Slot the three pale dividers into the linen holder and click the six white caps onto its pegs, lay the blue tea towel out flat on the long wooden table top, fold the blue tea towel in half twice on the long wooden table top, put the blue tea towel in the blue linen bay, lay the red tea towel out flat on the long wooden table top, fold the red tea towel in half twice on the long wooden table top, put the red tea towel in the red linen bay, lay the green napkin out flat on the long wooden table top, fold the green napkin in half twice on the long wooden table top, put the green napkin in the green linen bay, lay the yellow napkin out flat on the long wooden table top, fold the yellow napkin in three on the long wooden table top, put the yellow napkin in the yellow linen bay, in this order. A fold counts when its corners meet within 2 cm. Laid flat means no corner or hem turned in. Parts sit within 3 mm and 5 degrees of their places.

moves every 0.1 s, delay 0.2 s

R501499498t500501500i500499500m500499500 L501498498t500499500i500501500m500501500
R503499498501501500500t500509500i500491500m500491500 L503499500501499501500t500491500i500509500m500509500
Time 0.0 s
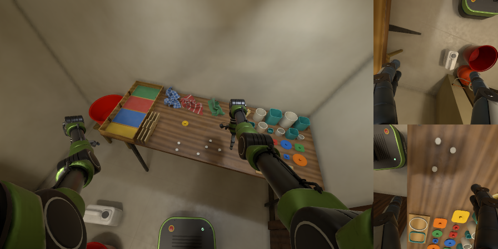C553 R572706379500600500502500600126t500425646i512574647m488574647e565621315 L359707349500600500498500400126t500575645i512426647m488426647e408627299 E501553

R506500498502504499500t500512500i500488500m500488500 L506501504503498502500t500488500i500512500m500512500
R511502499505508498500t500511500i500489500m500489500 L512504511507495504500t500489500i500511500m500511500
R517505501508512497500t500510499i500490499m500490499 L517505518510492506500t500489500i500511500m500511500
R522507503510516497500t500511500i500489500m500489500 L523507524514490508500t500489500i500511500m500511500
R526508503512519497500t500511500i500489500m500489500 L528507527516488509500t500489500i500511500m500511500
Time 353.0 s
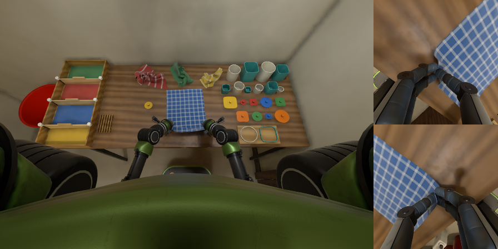C569 R530712322495597525566522428000t500495647i512507647m488508648e563648212 L474712323506596526570477568000t500508646i512495647m488496648e435648215 E500569

R500514478500500497500 L501514478500500503500
R500511483 L501511484
R500508488500500498500 L501508489500500502500
R500505493
hold
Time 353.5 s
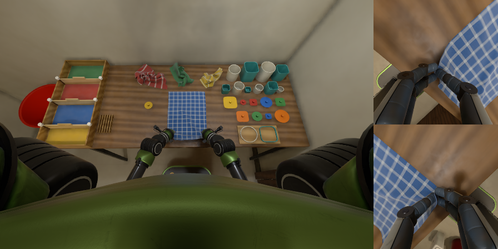C569 R530718313499597526567519428000t500495647i512507647m488508648e569645207 L474719313502597526571480568000t500508646i512495647m488496648e429645210 E500569

L500501499
hold
hold
hold
hold
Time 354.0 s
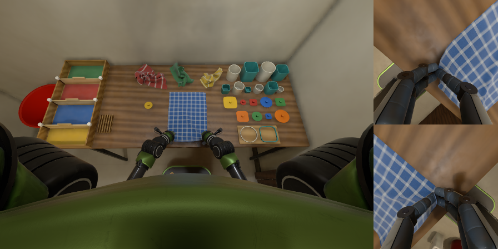C569 R530720311501597526567519428000t500495647i512507647m488508648e570644207 L474720312501597526571481568000t500508646i512495647m488496648e427645210 E500569

hold
R500500501
L500500501
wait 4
R500501500
R501501499 L500501499
R502501499 L499501499
R503501499 L498502498
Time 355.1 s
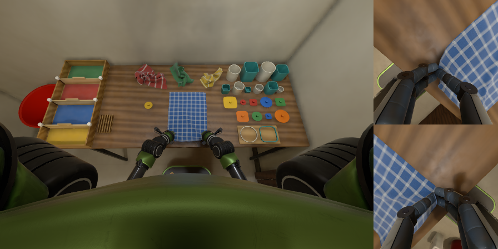C569 R530720311501597526567519428000t500495647i512507647m488508648e570644207 L474720312501597526571481568000t500508646i512495647m488496648e427645210 E500569

R503501499
R503501499
L499501499
hold
hold
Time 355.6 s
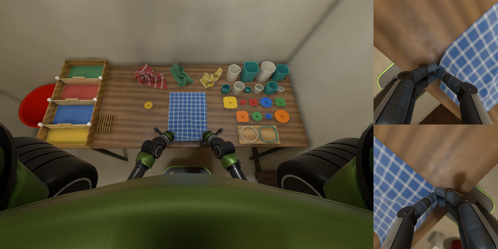C569 R531720311501597526567519428000t500495647i512507647m488507648e569644206 L474720312501597526571481568000t500508646i512495647m488496648e427645210 E500569

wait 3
Rt500503497i500498498m500497497 Lt500497498i500501499m500502498
Rt500492498i500507499m500506498 Lt500506499i500491500m500491499
Rt500485498i500513499m500512498 Lt500512499i500485500m500484499
Rt500484499i500514500m500514500 Lt500513499i500485499m500483499
Rt500490500i500509500m500510500 Lt500509500i500490500m500489500
Li500496500
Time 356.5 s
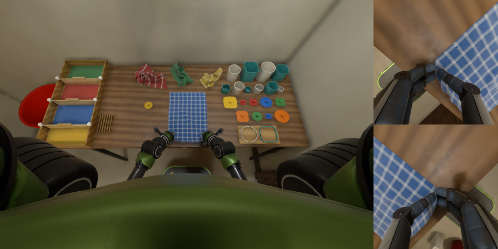C569 R531720311501597526567519428006t500488645i512512646m488511646e569644206 L474721311501597526571481568006t500513645i512489647m488490647e427645210 E500569

Ri500501500m500501500
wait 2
R501498499 L499498499
R502495498 L498495498
R505491495 L495491495
R507488494 L493487494
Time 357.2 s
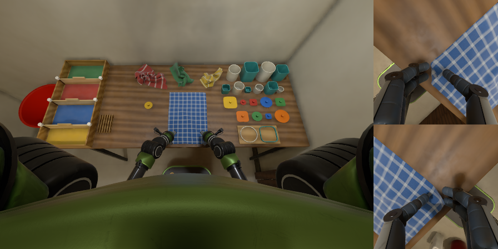C569 R531720311501597526567519428024t500479645i512520646m488520646e569644206 L474720311501597526571481568025t500522645i512480647m488480647e427645210 E500569

R508485493 L492483494
R508481494 L492480495
R507479496 L493479496
R506478497 L494478498
R506478499 L494478499
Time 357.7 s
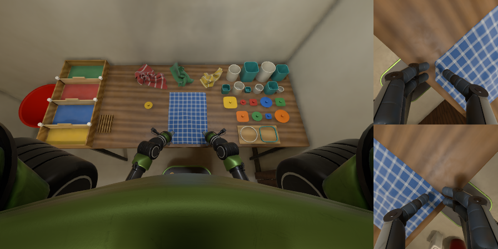C569 R534715309501597526567519428024t500479645i512520646m488520646e568642202 L471715309501597526571481568025t500522645i512480647m488480647e428643206 E500569

R505479500 L495479499
R505483501 L496483500
R503487501 L497487500
L498492501
R501496500
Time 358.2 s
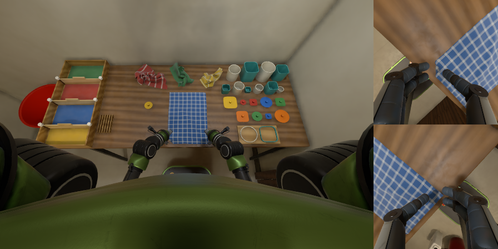C569 R536707308501597526567519428024t500479645i512520646m488520646e566640199 L469707309501597526571481568025t500522645i512480647m488480647e429641202 E500569

hold
hold
hold
L503503502498500500500t500495500i500505500m500505500
L507506505495499500500
L513512508491499500500t500495500i500505500m500505500
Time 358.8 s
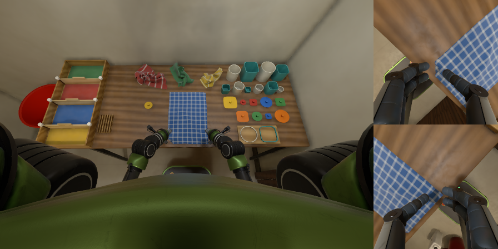C569 R536706308501597526567519428024t500479645i512520646m488520646e566640198 L469706309501597526571481568025t500522645i512480647m488480647e429641202 E500569

L519517511488500500500t500495500i500505500m500505500
L522521513486500500500t500495500i500505500m500505500
L523522513485500500500t500495500i500505500m500505500
L520521512486500500500t500497499i500503499m500503499
L516519510488500500500t500492497i500507498m500507498
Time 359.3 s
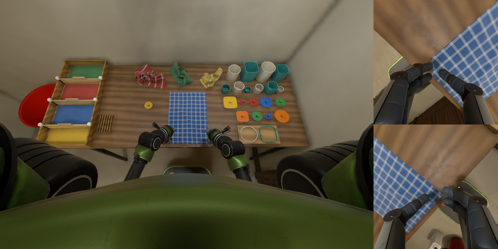C569 R536706308501597526567519428024t500479645i512520646m488520646e566640198 L475711312501599513571490570009t500514645i512487647m488487647e430646211 E500569

L510517507t500498499i500502499m500502499
L506515503t500495499i500504499m500504499
L503514501498500500500t500503502i500498501m500498501
L502512500
L501511500
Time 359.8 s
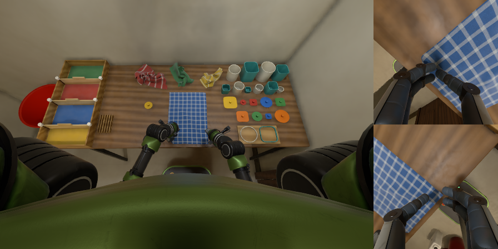C569 R536706308501597526567519428024t500479645i512520646m488520646e566640198 L480719315500600501571499571000t500508644i512493645m488493645e434651223 E500569

L501510500
L503508502
L505506505
L506504507
L507502508
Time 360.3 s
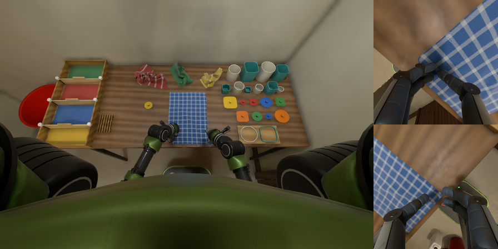C569 R536706308501597526567519428024t500479645i512520646m488520646e566640198 L480723315500600500571500571003t500511645i512491646m488490646e434651225 E500569

L508500508
L508500508
L508500508
L508500508i500499500
L507500507
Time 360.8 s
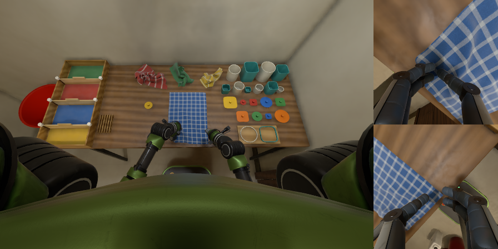C569 R536706308501597526567519428024t500479645i512520646m488520646e566640198 L483723318500600500571500571003t500511645i512490646m488490646e435652228 E500569

L506500505
hold
hold
hold
hold
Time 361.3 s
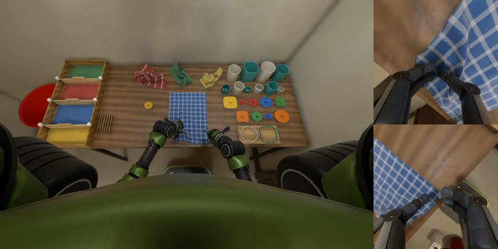C569 R536706308501597526567519428024t500479645i512520646m488520646e566640198 L486723320500600500571500571004t500511645i512490646m488490646e436653231 E500569

L500497501t500509500i500491500m500490500
L500494501t500513500i500484500m500483500
L499489501500501500500i500486500m500485500
L499486500500503500500i500493500m500493500
L499486499500507500500i500499500m500499500
L500488499500511500500t500501500
L500491499500516500500i500501500m500501500
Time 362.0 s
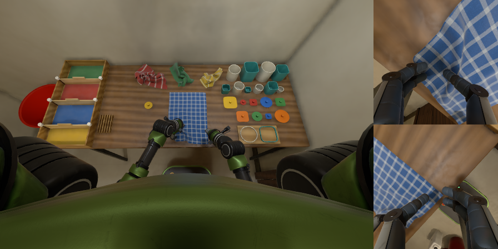C569 R536706308501597526567519428024t500479645i512520646m488520646e566640198 L486721321500600500571500570030t500523646i512476646m488476646e437653231 E500569

L500494499500520500500m500501500
L499496499500523500500
L499497499500524500500
L499498498500524499500
L499498498500524499500
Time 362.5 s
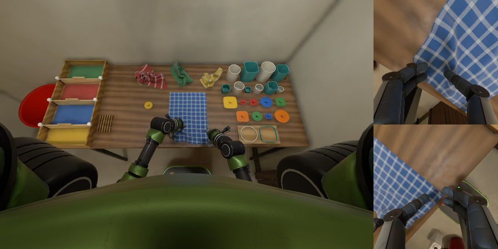C569 R536706308501597526567519428024t500479645i512520646m488520646e566640198 L486717320500600500584500554030t500524646i512477646m488477646e438653232 E500569

L499498498500524500500
L498498499500524500500
L498498499500525500500
L498498499500525500500
L499498498500525500500
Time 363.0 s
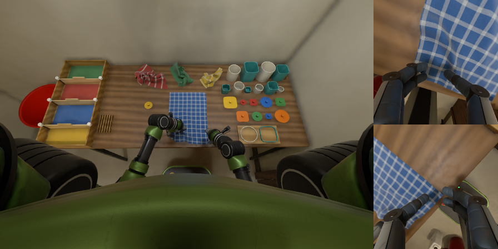C569 R536706308501597526567519428024t500479645i512520646m488520646e566640198 L485717320500600500597500524030t500524646i512477646m488477646e440653234 E500569

L499497498500524500500
L499497498500524500500
L499497498499524500500
L499497499499524500500
L499497499499524500500
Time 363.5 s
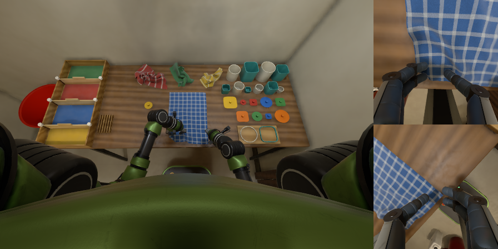C569 R536706308501597526567519428024t500479645i512520646m488520646e566640198 L485716319500600500600500491030t500524646i512477646m488477646e441654238 E500569

L499498499500524500500
L499498499500524500500
L499498499500524500500
L499498498500524500500
L499497498500524500500
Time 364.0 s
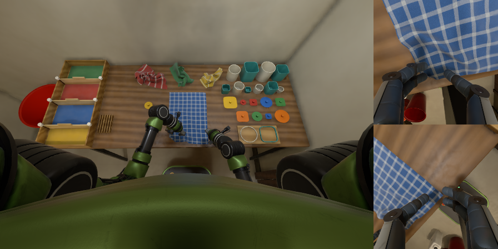C569 R536706308501597526567519428024t500479645i512520646m488520646e566640198 L484715319500600500592500460030t500524646i512477646m488477646e443654243 E500569

L498497498500522500500
L498498498499518500500
L499498499499513500500
L500499499500508500500
hold
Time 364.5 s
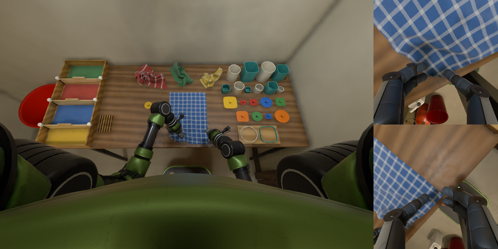C569 R536706308501597526567519428024t500479645i512520646m488520646e566640198 L484714318500600500575500434030t500524646i512477646m488477646e444655248 E500569

hold
hold
hold
L501504501t500495500i500505500m500505500
L503508503
L505514504t500495500
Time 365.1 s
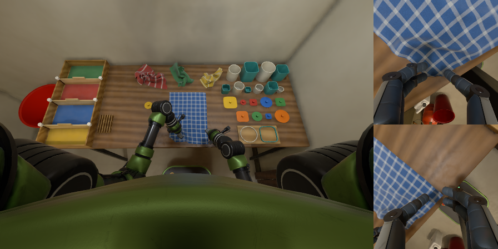C569 R536706308501597526567519428024t500479645i512520646m488520646e566640198 L484714318500600500571500429030t500524646i512477646m488477646e445655249 E500569

L505517504t500495500i500505500m500505500
L502516501t500495500i500505500m500505500
L497514498t500495500
L494510494t500495500i500505500m500505500
L491506492t500495500i500505500m500505500
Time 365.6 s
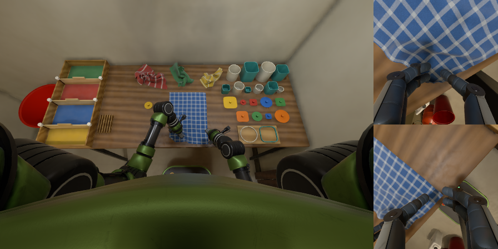C569 R536706308501597526567519428024t500479645i512520646m488520646e566640198 L485719320500600500571500429016t500516646i512484647m488484646e445655251 E500569

L491503491t500495500i500505500m500505500
L491501491t500495500i500505500m500505500
L491500491t500495500i500505500m500505500
L491500491t500496500i500505500m500505500
L490500491t500495500i500505500m500505500
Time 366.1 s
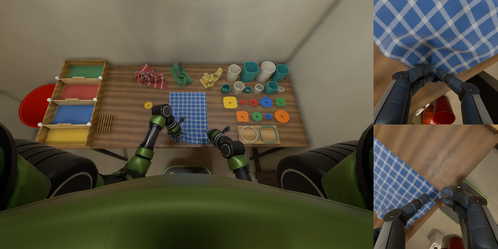C569 R536706308501597526567519428024t500479645i512520646m488520646e566640198 L482722317501600500571500429002t500509646i512490647m488490647e444655248 E500569

L490500490t500495500i500505500m500505500
L491501490i500505500m500505500
L492501491t500495498i500504499m500504499
L493501492t500487493i500510495m500511495
L493502494t500478487i500517491m500517491
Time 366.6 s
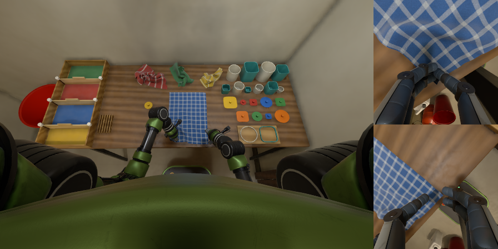C569 R536706308501597526567519428024t500479645i512520646m488520646e566640198 L479722314501600500571500429000t500505647i512495648m488495648e443654244 E500569

L495502495t500474483i500521488m500521488
L496503496i500520489
L496503495t500477485
L495502495
L494501494
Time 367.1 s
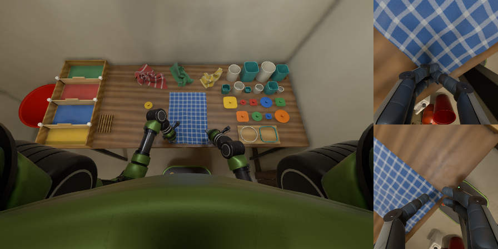C569 R536706308501597526567519428024t500479645i512520646m488520646e566640198 L476723312501600500571500429000t500499644i512499646m488499646e443654241 E500569

L493501493
L493500493
L493499493
L495496495
L497493496
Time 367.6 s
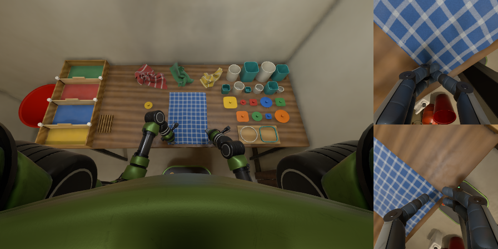C569 R536706308501597526567519428024t500479645i512520646m488520646e566640198 L474723309501600500571500429000t500499644i512499646m488499646e442654239 E500569

L499490498
L499488498500498500500
L498486500500494500500
L496485502500488500500
L495484503500483500500
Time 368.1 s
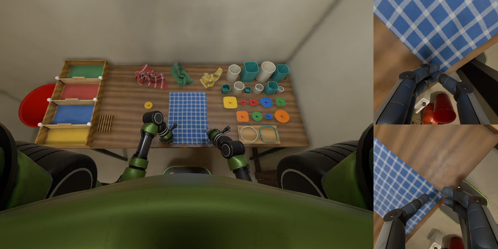C569 R536706308501597526567519428024t500479645i512520646m488520646e566640198 L473721308501600500571500429000t500499644i512499646m488499646e442654237 E500569

L495483504500479500500
L494482504499477500500t500506502i500497501m500497501
L494483505499476500500
L495485505500479500500
L496488504500483500500i500500499m500500499
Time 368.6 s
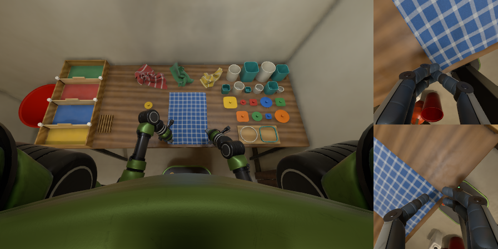C569 R536706308501597526567519428024t500479645i512520646m488520646e566640198 L471715309500600500584500446000t500500644i512498646m488498646e442653234 E500569

Lt500498499i500502499m500502499
Lt500496498i500504498m500504498
L499499500500498500500t500492496i500507497m500507497
hold
hold
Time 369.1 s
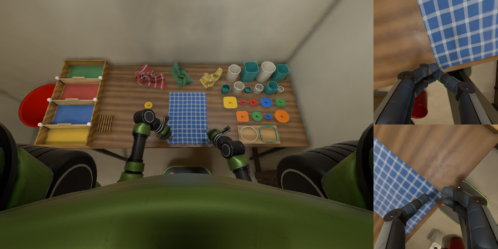C569 R536706308501597526567519428024t500479645i512520646m488520646e566640198 L470710311501600499594499465000t500503644i512497646m488497646e442653232 E500569

Lt500494497i500506497m500506497
hold
hold
hold
Lt500493497
hold
Lt500494497
Lt500495498i500505498m500505498
hold
Lt500496498
Lt500498499i500503499m500503499
hold
Lm500503498
Lt500498499
hold
Lt500495498i500505498m500505498
Lt500494497i500506497m500506498
Li500505497m500505498
Lt500497498i500503498m500503498
Li500504498m500504498
Lt500493497i500507497m500507497
Lt500488494i500511495m500511495
Lt500489494i500510495m500510495
Lt500494497i500506497m500506497
Lt500495498i500505498m500505498
Lt500494497i500506497m500506497
Lt500494497m500506497
Lt500495498i500505498m500505498
Lt500494497i500506497m500506497
Lt500495497i500505497m500505497
Lt500496498i500504498m500504498
Lt500493497i500506497m500506497
Lt500489494i500510495m500510495
Lt500490495i500509496m500509496
Lt500492496i500508496m500508496
Lt500492496
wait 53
B508503500
B522508500
B536513500
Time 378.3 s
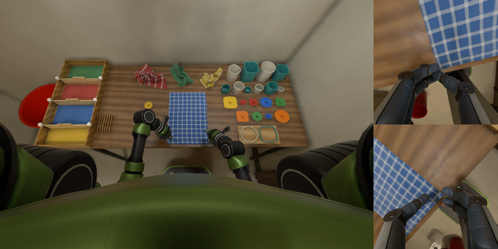C569 R536706308501597526567519428024t500479645i512520646m488520646e566640198 L470710311500600500594499466000t500501643i512498646m488498646e442653232 E500569

L498502506 B542515500
B540515500
B530511500
B514505501
hold
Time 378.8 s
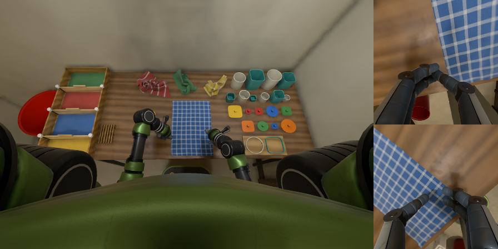C569 R536704312501597525567518428024t500479645i512520646m488520646e567639200 L469709315501600499594499466000t500501643i512498646m488498646e444651232 E500569

hold
hold
hold
hold
hold
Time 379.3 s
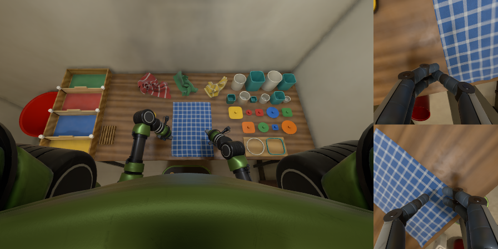C569 R535702310500597526568519429024t500479645i512520646m488520646e566637202 L469707311500600500594500467000t500501643i512498646m488498646e442650233 E500569

hold
hold
hold
hold
hold
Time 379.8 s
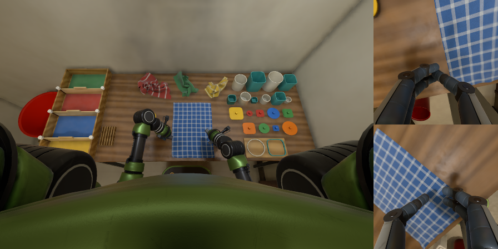C569 R534700308501597525566518427024t500479645i512520646m488520646e564635198 L468705311501600500594499465000t500501643i512498646m488498646e440648232 E500569

hold
hold
hold
hold
hold
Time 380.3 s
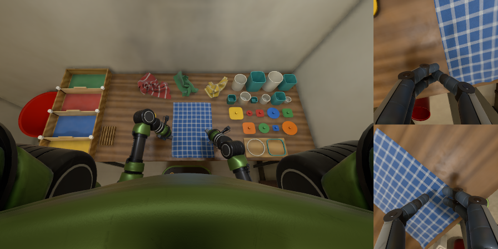C569 R536704310501597526567518428024t500479645i512520646m488520646e567638201 L470709313500600500594499466000t500501643i512498646m488498646e444651233 E500569

R498498498499498500500t500498500i500502500m500502500 L500500506500501500500
R496497496498495499500t500497500i500503500m500503500 L501500515500503500500t500496497i500504497m500504497
R493495492496490498500 L502499529500505500500t500507501i500494500m500494500
R490493489495485497500 L502499542500508500500t500517502i500486501m500486501
R487491486493482497500 L503498553500510500500t500518502i500485501m500485501
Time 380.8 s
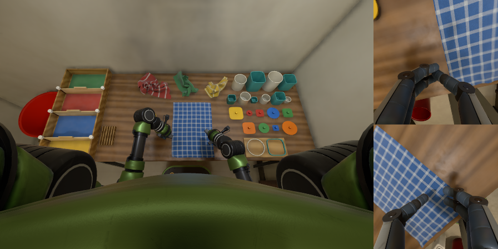C569 R536704310500597524569517430028t500477645i512522646m488522646e567639201 L470709315500600500594499465000t500501643i512497645m488497646e444652235 E500569

R484491484492479497500 L505498560500511500500t500515502i500487501m500487501
R481492484492478497500 L506499564500511500500
R479495485493477497500 L507500565500511500500
R477498487494477497500 L510502564500511500500m500498500
R474500488495477498500 L512503561501512500500i500499500
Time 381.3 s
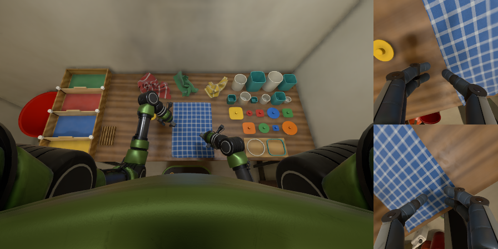C569 R530701304500599516585508448030t500476645i512523646m488523646e569640203 L472709336500600499588499453022t500521646i512481646m488481647e446653256 E500569

R472502489495476498500 L516505559501512500500
R471503488495476499500 L518505557501511500500
R471503488495476499500 L519506554501511500500
R471503488496476499500 L519506550501510500500
R471504488496476499500 L516506541501509500500
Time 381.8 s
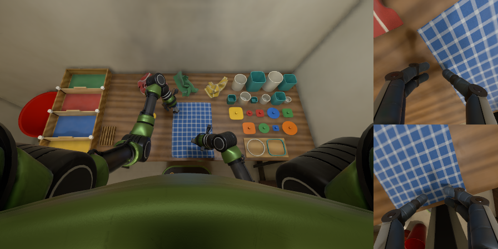C569 R518698298499600509597503476030t500476645i512523646m488523646e569639208 L476707359500600499579499439024t500521646i512480647m488480647e448643282 E500569

R471505488496476498500 L511504531500506500500
R471504489496476499500 L506502518500504500500
R470504489496476499500
R469505489496476499500
R467507489497476499500 L500499500
